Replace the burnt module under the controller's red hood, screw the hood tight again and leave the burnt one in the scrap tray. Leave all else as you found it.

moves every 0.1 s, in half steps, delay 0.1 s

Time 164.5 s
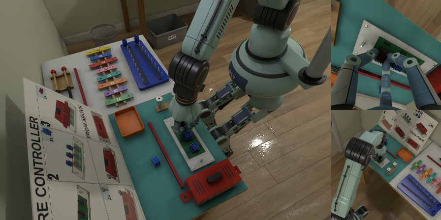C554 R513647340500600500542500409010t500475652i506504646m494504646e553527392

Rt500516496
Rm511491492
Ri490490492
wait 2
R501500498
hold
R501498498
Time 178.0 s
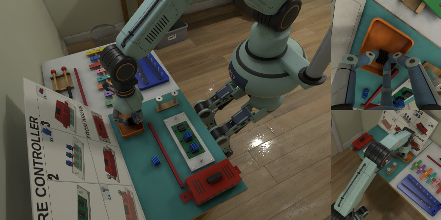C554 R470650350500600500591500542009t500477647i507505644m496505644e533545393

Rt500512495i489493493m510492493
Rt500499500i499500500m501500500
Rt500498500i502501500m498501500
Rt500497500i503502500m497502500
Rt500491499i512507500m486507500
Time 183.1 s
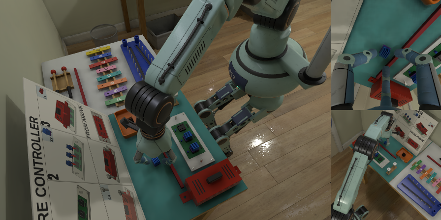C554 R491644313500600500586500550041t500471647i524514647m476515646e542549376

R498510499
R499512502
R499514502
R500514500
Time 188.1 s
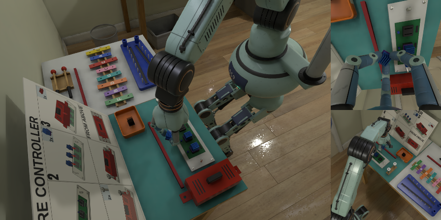C554 R503638329500600500596500473019t500483646i515509646m484509646e550533387

R519500526501532498500
R519500526501532498500
R518500523500530500500
R518500523500530500500t500510495i488492494m512492494
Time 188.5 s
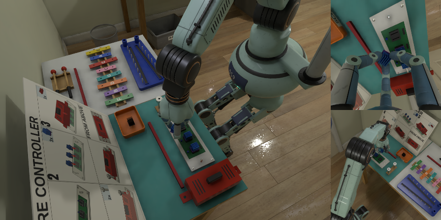C554 R507638335500600500585500448019t500483646i515509646m484509646e553527392

R517498521500530500500
R513498519500530500500
R512498516500530500500
R513500515503528499500
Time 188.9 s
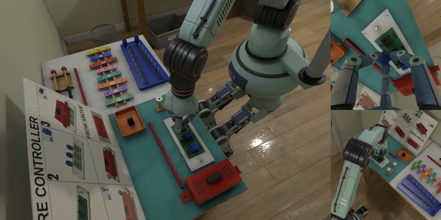C554 R510638339500600499573500431019t500483646i515509646m484509646e555525394

R510500513503526499500
R508502510500526500500
R506504507500524500500
R503506503500522500500
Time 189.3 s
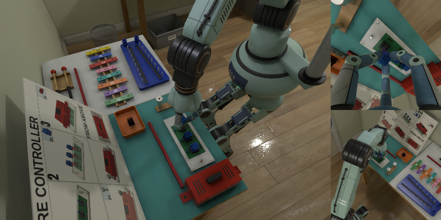C554 R512638342500600500556500417019t500483646i515509646m484509646e556523396

R501508503500520500500
R501510503500516500500
R499510502
R500510500500502500500
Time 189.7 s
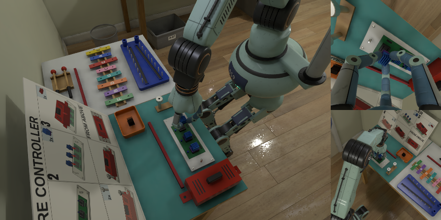C554 R513640342500600500546500411019t500483646i515509646m484509646e556524396

R500512500
R500512500
R498512499
R498510499
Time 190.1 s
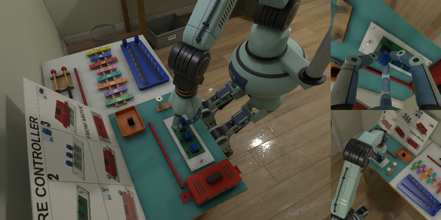C554 R512643342500600500546500411019t500483646i515509646m484509646e555525395

R500508500
R500508500
hold
R500502500
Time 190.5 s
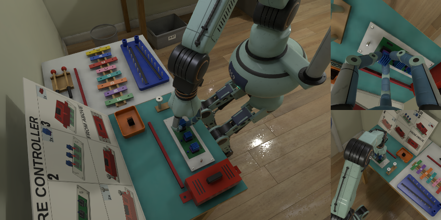C554 R512644342500600500546500411019t500483646i515509646m484509646e554526394

Rm513493493
hold
hold
R500502500
R498504499
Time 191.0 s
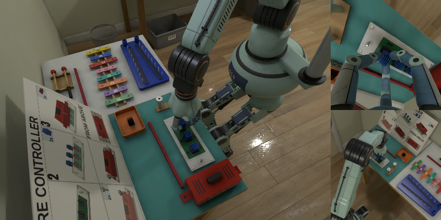C554 R512644342500600500546500411019t500483646i515509646m484509646e554526394

R497504501
R499504502
R502504501
hold
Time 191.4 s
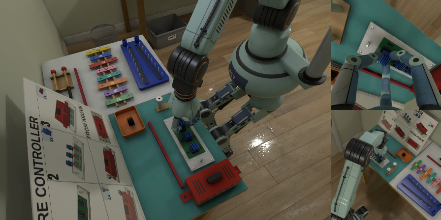C554 R512645342500600500546500411019t500483646i515509646m484509646e554526394

R500502500
R500502500
R500504500
hold
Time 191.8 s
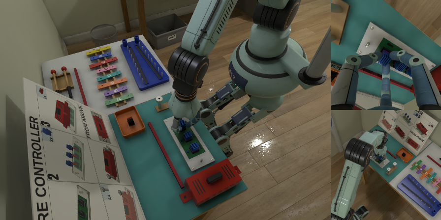C554 R512646342500600500546500411019t500483646i515509646m484509646e554526393

R500504500
R500504500
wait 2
R500504500
R500506500
hold
R500506500
